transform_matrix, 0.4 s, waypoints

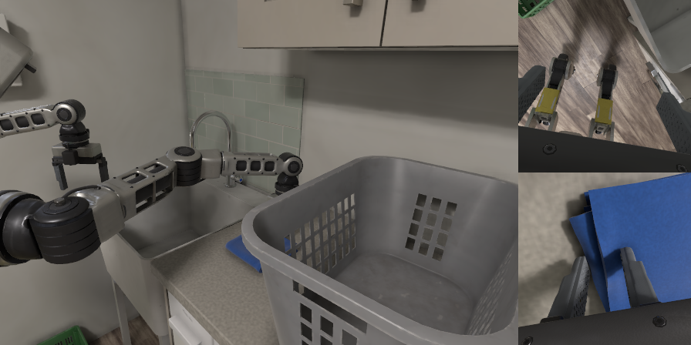R 394 -608 943, -13 7 -99, -72 68 14, 32. L 402 -41 1080, 0 0 -100, 0 -100 0, 110. Camera -403 -555 1436, 93 2 -36, 2 -100 1
right matrix: -0.682 -0.720 -0.130 0.394 -0.731 0.679 0.070 -0.608 0.038 0.143 -0.989 0.943; gripper: 0.032
left matrix: 1.000 0.000 0.000 0.402 0.000 -1.000 -0.001 -0.041 0.000 0.001 -1.000 1.080; gripper: 0.110

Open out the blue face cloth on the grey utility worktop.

right matrix: -0.678 -0.725 -0.122 0.399 -0.734 0.676 0.067 -0.613 0.034 0.135 -0.990 0.972; gripper: 0.038
left matrix: 1.000 0.000 0.000 0.401 0.000 -1.000 -0.001 -0.041 0.000 0.001 -1.000 1.080
